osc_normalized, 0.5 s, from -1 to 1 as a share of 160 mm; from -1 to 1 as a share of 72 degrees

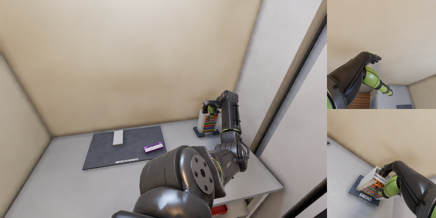R -94 -825 939, 4 -9 -100, 38 -92 9, 34, tips 15 21 124, 23 70 125, 5 70 125, -10 42 56, -22 42 51. L 431 44 1547, 43 -68 -59, -80 -59 10, 96, tips 15 12 123, 21 -106 124, 4 -106 125, -13 -107 122, -28 -104 102. Base. Head -79 33. Camera 36 -91 1447, 16 -82 -55, -98 -19 0

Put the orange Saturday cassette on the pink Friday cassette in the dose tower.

[0.003, 0.000, 0.010, 0.000, 0.000, 0.000, 0.19, -0.028, -0.258, 0.089, 0.012, 0.146, 0.039, 0.002, 0.139, 0.046, 0.000, 0.000, 0.000, 0.000, 0.000, 0.000, 0.000, 0.000, 0.000, 0.000, 0.000, 0.000, -1.00, 0.000, 0.000, 0.000, 0.000, 0.000, 0.000, 0.000, 0.000, 0.000, 0.000, 0.000, 0.000, 0.000, 0.000, 0.000, 0.000, 0.000, 0.000, 0.000, 0.000]
